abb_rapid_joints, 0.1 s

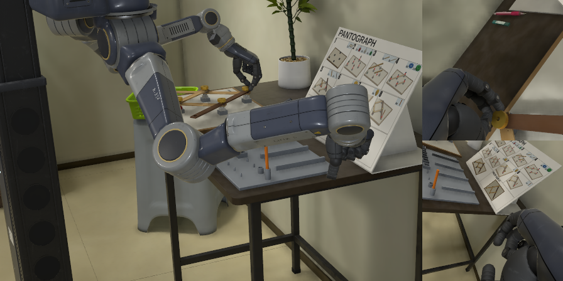R joints 87 59 -44 58 93 -109 -73, 361 -522 133, 6 30 -95, 70 67 25, 16, tips 18 25 107, 17 69 107, 6 43 74, -10 40 66, -22 39 60. L joints 45 61 -54 55 66 -67 -35, 641 335 67, 1 1 -100, -87 50 0, 0, tips 4 -50 115, 25 -58 125, 6 -56 123, -10 -43 56, -22 -42 51. Torso joints 500. Base. Camera -365 -1539 629, 40 86 -33, 90 -44 -6
T_ROB_R: MoveAbsJ [86.8,59.5,-43.6,58.3,93.3,-109.5,-73.1], vmax, fine, tool0;
T_ROB_R: g_MoveTo 15.8;
T_ROB_R: Set_thumb [17.6,25.0,106.7];
T_ROB_R: Set_index [17.5,68.5,107.4];
T_ROB_R: Set_middle [5.7,43.2,74.3];
T_ROB_R: Set_ring [-9.8,39.7,65.6];
T_ROB_R: Set_little [-21.7,38.6,60.0];
T_ROB_L: MoveAbsJ [45.2,61.3,-54.1,55.4,66.3,-67.0,-35.4], vmax, fine, tool0;
T_ROB_L: g_MoveTo 0.0;
T_ROB_L: Set_thumb [3.9,-50.1,115.5];
T_ROB_L: Set_index [24.9,-58.0,125.2];
T_ROB_L: Set_middle [5.6,-55.8,122.8];
T_ROB_L: Set_ring [-10.1,-42.8,56.0];
T_ROB_L: Set_little [-21.8,-41.6,51.0];
Set_torso [500.5];
Set_base [0.0,0.0,0.0];

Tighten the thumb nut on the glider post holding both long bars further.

T_ROB_R: MoveAbsJ [86.9,59.4,-43.6,58.4,93.4,-109.6,-73.1], vmax, fine, tool0;
T_ROB_R: g_MoveTo 16.2;
T_ROB_R: Set_thumb [17.6,24.9,106.7];
T_ROB_R: Set_index [17.3,68.3,108.2];
T_ROB_R: Set_middle [5.7,43.2,74.4];
T_ROB_R: Set_ring [-9.9,39.7,64.9];
T_ROB_R: Set_little [-21.2,39.3,59.6];
T_ROB_L: MoveAbsJ [45.5,61.2,-54.2,56.0,66.3,-67.6,-35.2], vmax, fine, tool0;
T_ROB_L: Set_thumb [16.8,-58.0,114.4];
T_ROB_L: Set_index [20.8,-41.6,119.3];
T_ROB_L: Set_middle [5.7,-46.3,118.8];
T_ROB_L: Set_ring [-10.4,-42.3,56.2];
T_ROB_L: Set_little [-21.4,-41.5,51.2];
Set_base [-0.2,0.0,0.0];
